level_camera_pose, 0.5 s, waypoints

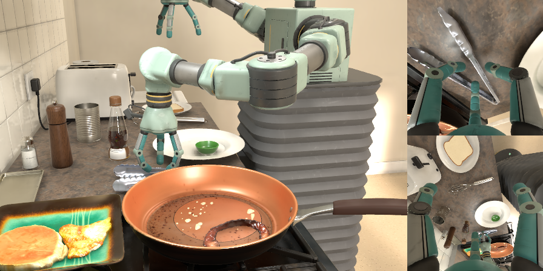R -95 95 1396, 0 100 0, 76 0 -65, 142, tips 0 -82 147, 71 41 147, -71 41 147. L -110 376 903, -3 100 0, -4 0 100, 42, tips 0 29 146, 25 -14 147, -25 -14 147. Camera 414, 0 32 95, 100 0 0
R476524599500600500576500435142t500500500i500500500m500500500 L472594476497600500496500600042t500500500i500500500m500500500

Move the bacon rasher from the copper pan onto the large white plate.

L478573466497600499491500600042t500501500m501500500
